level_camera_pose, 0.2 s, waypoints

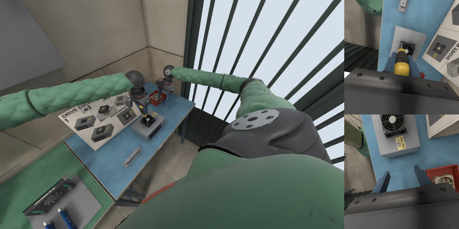R -69 606 649, -26 90 -34, -81 -1 58, 66. L -169 515 453, 0 100 -1, -83 1 55, 29. Base. Head -38 50. Camera 769, 0 77 64, 100 0 0
R483652412474590466419499558066 L458629363500600499417501555029 B500500500 E500500

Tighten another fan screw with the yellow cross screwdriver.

R483651412474590466419499558066 L458626363501600500414500550000
